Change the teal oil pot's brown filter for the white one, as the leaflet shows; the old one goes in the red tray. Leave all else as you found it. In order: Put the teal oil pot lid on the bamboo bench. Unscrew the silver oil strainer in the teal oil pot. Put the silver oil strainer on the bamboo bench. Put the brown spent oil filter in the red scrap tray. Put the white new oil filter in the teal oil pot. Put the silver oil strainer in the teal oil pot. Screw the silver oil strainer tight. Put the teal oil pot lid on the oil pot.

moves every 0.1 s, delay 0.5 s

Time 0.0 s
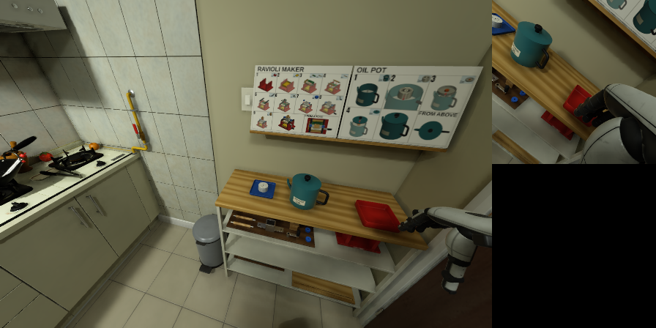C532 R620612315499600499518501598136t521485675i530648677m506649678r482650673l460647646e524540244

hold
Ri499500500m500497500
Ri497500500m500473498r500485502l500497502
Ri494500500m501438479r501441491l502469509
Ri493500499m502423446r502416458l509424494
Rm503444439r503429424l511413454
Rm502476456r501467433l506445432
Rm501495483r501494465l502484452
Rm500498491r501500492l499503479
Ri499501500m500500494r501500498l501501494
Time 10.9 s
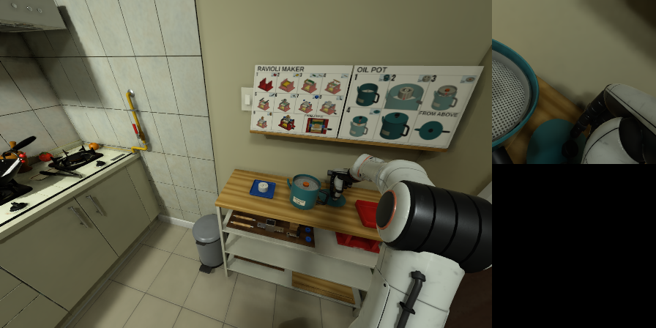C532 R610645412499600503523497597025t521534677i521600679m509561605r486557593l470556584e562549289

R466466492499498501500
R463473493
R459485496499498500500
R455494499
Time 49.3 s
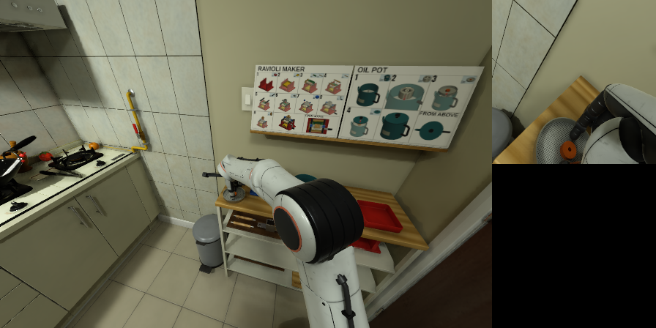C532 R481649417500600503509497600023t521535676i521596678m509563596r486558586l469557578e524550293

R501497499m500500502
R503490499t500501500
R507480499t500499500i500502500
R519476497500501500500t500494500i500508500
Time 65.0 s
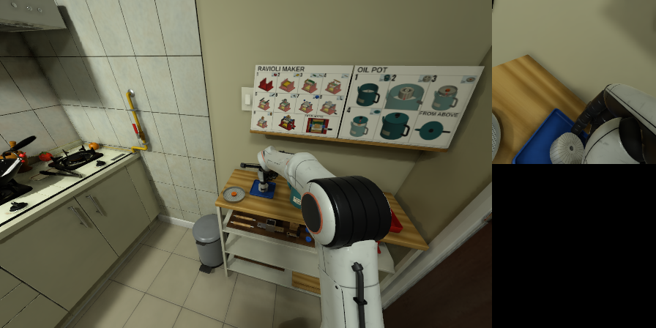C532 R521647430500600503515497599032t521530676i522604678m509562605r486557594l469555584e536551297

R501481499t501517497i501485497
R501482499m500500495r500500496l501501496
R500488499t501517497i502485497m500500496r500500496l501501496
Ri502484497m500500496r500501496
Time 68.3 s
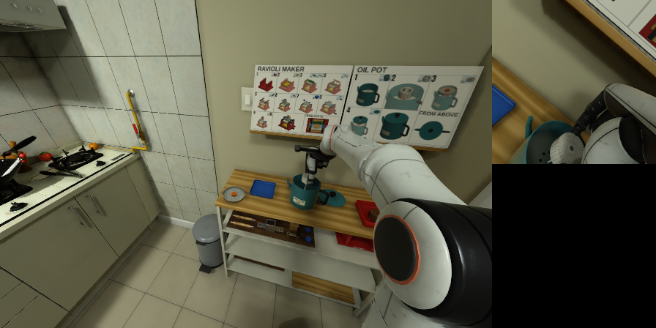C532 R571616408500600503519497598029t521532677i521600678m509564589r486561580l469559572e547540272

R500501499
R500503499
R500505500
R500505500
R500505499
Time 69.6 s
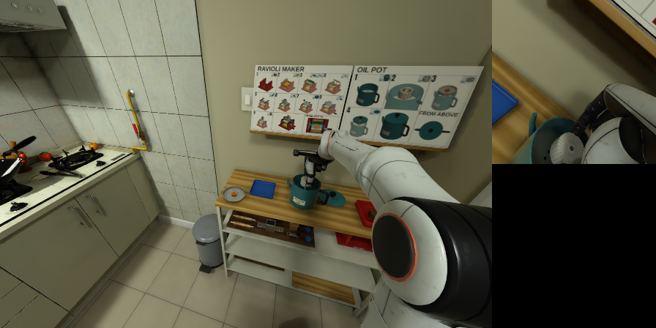C532 R570621408500600503519497598029t521532677i521600678m509564589r486561580l469559572e547541273

Rt500499500i500501500
R500500499t500499500
Rt500497500i500501500
Rt500497500i500502500
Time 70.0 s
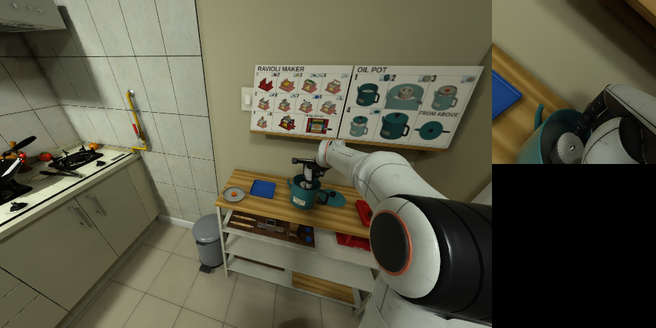C532 R570630408500600503518497598029t521532677i521600678m509564589r486561580l469559572e547541275

Rt500495500i500504500
Rt500494500
Rt500494500i500501500
Rt500493500
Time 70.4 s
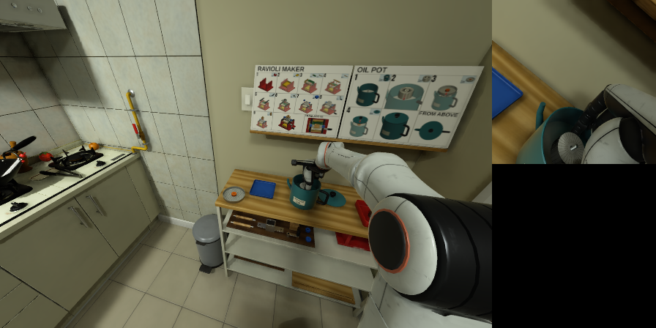C532 R570631408500600503519497598031t521531677i521602678m509564589r486561580l469559572e547541275

Rt501492500i501501500
hold
Rt501491501
Rt500490501i500503500
hold
Rt500490500
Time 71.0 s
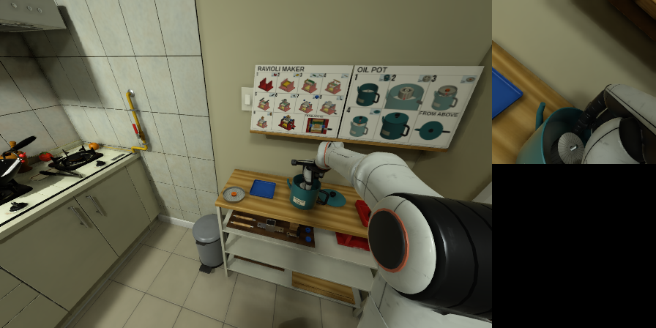C532 R570631409500600503519497598033t521530676i521604678m509564589r486561580l469559572e547541275

Rt500490500i500504500
Rt500489500
Ri499505500
R499498498t500488500i499506500
R499487498t500487500
R497474498i500507501
R489466500t500488500
R479469504500499500500t500502500i500499500m500498517r500496514l501496513
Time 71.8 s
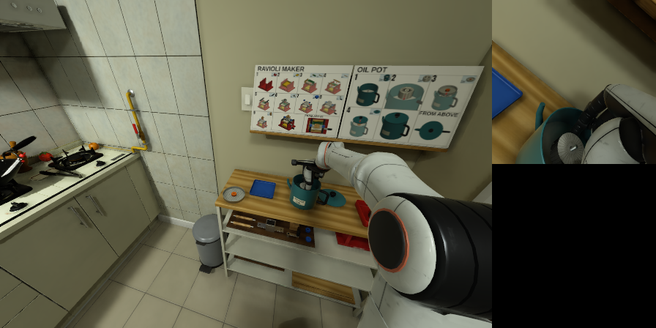C532 R570631409500600503519497598033t521529677i522603678m509564589r486561580l469559572e547541275

R466477507500498500500t500514500i500490500
R456488507t500515500i500487500
R450498506500499500500t500513500i500489500
R449506505500498500500t500509500
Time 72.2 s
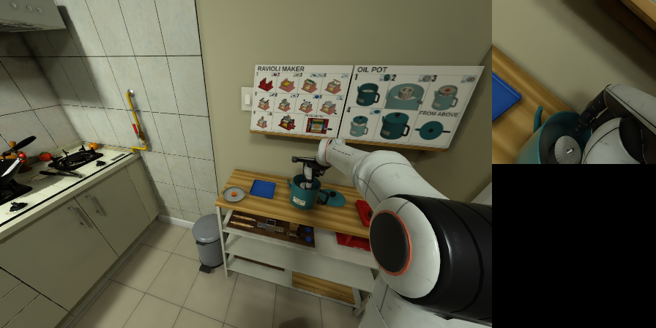C532 R569624408500600503519497598047t521519677i521609678m509564589r486561580l469559572e547541273

R451513503t500503500i500494499m499500500l501500499
R451516502500498501500t500499500i500499500l501500500
R452519501500498501500t501500500i500498500
R454521501500498501500t501506499i501494499m500500499r500500499l500500499
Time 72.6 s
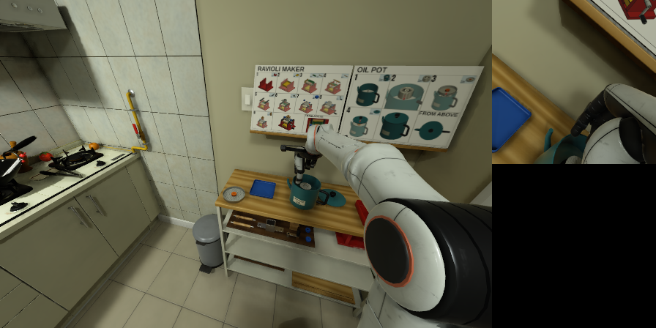C532 R553616412500600503517497599029t521530677i521599679m509561605r486557593l469555585e543541274

R453522501501498501500t500502500i499500500m500500501r500500501l501500500
R453522502501498501500t500502500l501500500
R454521502500498500500i499504500r500500501
R452521502500498500500
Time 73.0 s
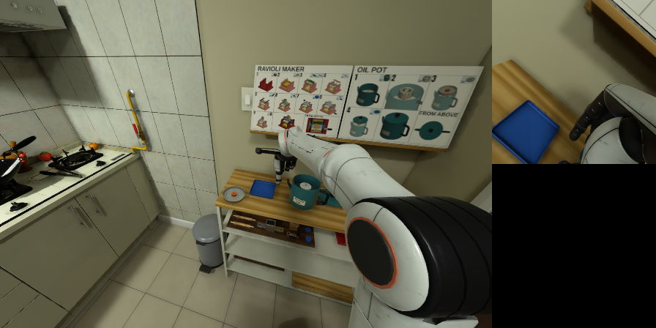C532 R533621413500600503515497599021t521535677i522594678m509561605r486557593l470555585e540541276

R453519502
R455517502501499501500
R460515502
R471512501501499501500
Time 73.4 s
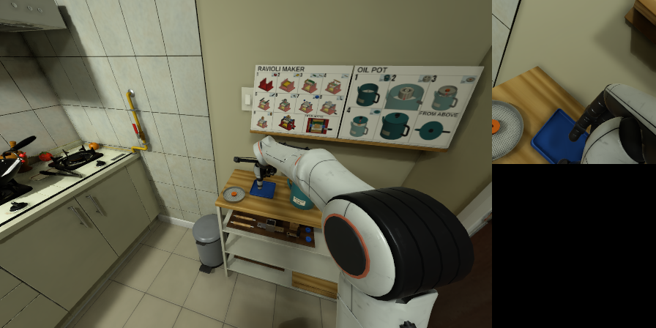C532 R510632414500600503512497599019t522538677i521594678m509561606r486557594l470555585e534544282

R484507500
hold
hold
hold
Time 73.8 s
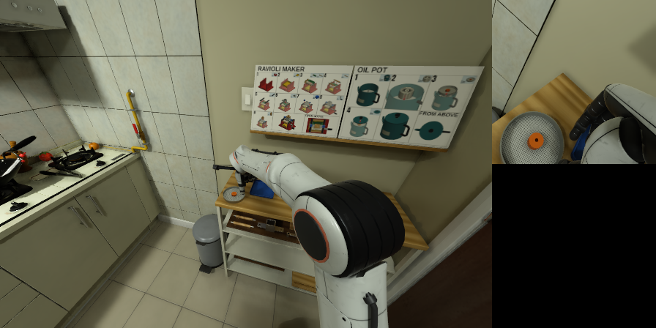C532 R489641416501600502510498599019t522538677i522595678m509562606r486557594l470555585e527548289

hold
hold
R501498499
R502498499
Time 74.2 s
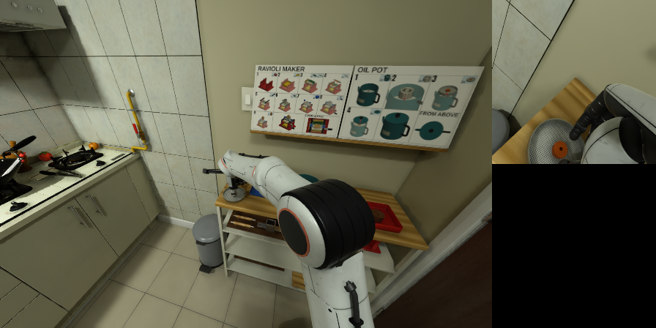C532 R483644416500600503509497600019t522538677i522595678m509562606r486557594l470555585e525549290

hold
hold
hold
R496505501
R492511503
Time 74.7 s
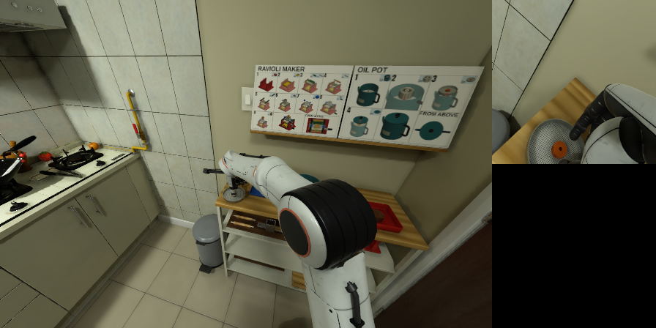C532 R483644416500600503509497600019t522538677i522595678m509562606r486557594l470555585e525549290

R494514502
R499510500
R501505499
R501501499500500501500
hold
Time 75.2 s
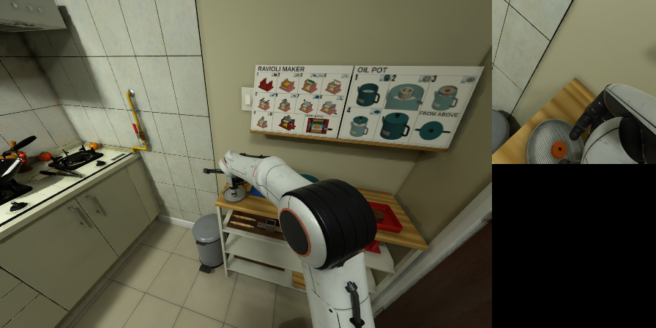C532 R482645417500600503509497600019t522538677i522595678m509562606r486557594l470555585e524550292

R501500499500500500500t500503500i500499500
R501500499t500505500i500496500
hold
Rt500506500i500496500
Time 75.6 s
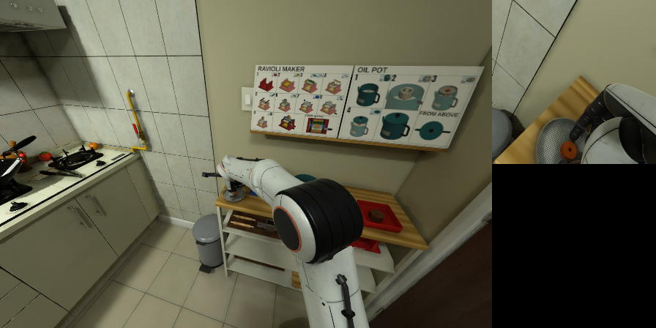C532 R481649417500600503509497600019t521538677i522595678m509562606r486557594l470555585e523551293

Rt500505500i500496500
Rt500506499i500496500
Rt500507499i500499500
Ri499501500
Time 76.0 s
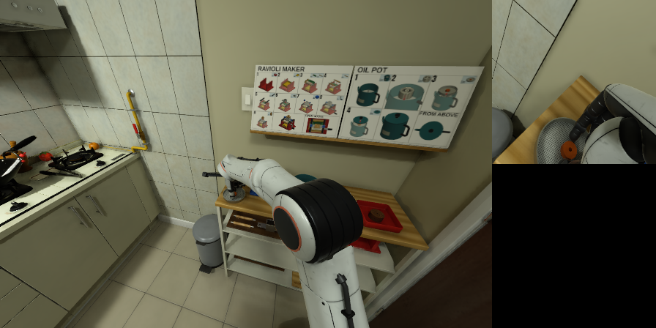C532 R481649417499600502509498600016t521540677i522593678m509561606r486557594l470555585e523551293

Rt501502499i500498499
Rt501504499i501493499m500500498r500500498l500500499
Rt501507498i501489498m500499495r500500496l500500496
R501499499t501510497i501489497r500500496l501500496
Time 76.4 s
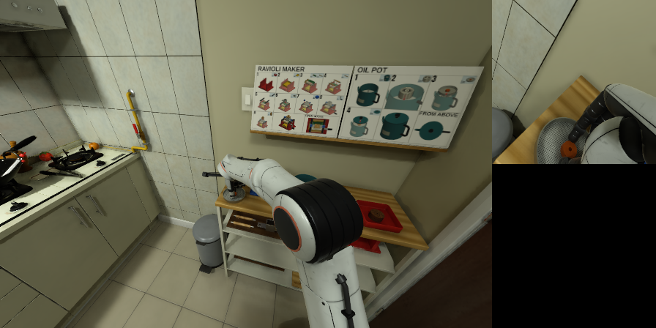C532 R481649417499600502509498600012t521542677i522590678m509561606r486557594l470555585e523551293

Ri501489497m500500495r500500496l501501496
Rt501510497m500500495r500500496l501501496
R501498499t501507499i501494499r500500496
R501492499t500505499i500496499m500500496r500501496l500501497
R501486499m500500496r500501497l500501497
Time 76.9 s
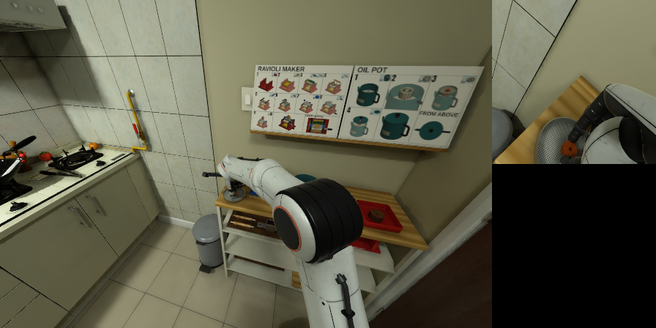C532 R481649417499600503509498600009t521545676i522588678m509561603r486557591l470555582e523551293

R501482499m500501497r499502498l500501498
R501484499
R501489500i501494499
R500495500t500507499i501493498m500501499r500501499
